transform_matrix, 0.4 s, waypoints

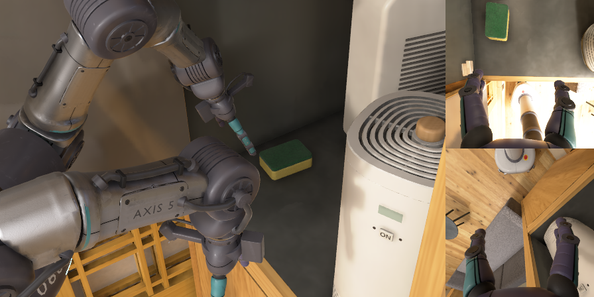R 325 23 258, 0 0 -100, 0 100 0, 83, tips 0 -50 96, 8 49 97, -8 49 97. L 241 390 191, 25 23 -94, 67 -75 0, 83, tips 0 50 96, 8 -49 97, -8 -49 97. Camera 456 -346 778, -24 74 -63, 96 26 -7
right matrix: -1.000 0.000 0.001 0.325 0.000 1.000 0.000 0.023 -0.001 0.000 -1.000 0.258; gripper: 0.083; thumb: 0.000 -0.050 0.096; index: 0.008 0.049 0.097; middle: -0.008 0.049 0.097
left matrix: 0.702 0.667 0.251 0.241 0.627 -0.745 0.228 0.390 0.339 -0.003 -0.941 0.191; gripper: 0.083; thumb: 0.000 0.050 0.096; index: 0.008 -0.049 0.097; middle: -0.008 -0.049 0.097

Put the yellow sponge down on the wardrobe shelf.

done
